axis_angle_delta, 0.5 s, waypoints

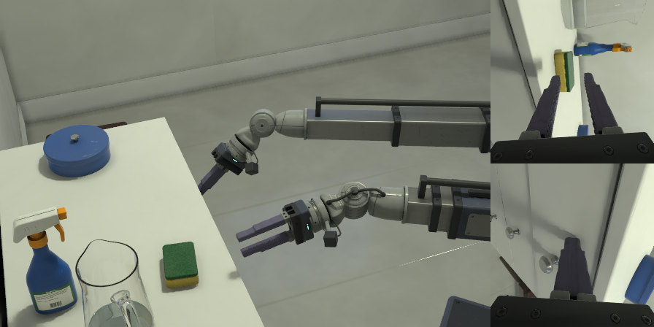R 891 226 105, 52 51 -69, 49 48 73, 0. L 649 457 226, 70 69 -18, 13 13 98, 34. Camera 223 1296 1124, 36 -72 -60, -90 -43 -3

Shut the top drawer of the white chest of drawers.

right position: 0.6 0.6 0.0; rotation: 0.80 -0.56 -0.19 0.2
left position: 0.0 0.0 0.0; rotation: 0.81 -0.58 0.07 0.1
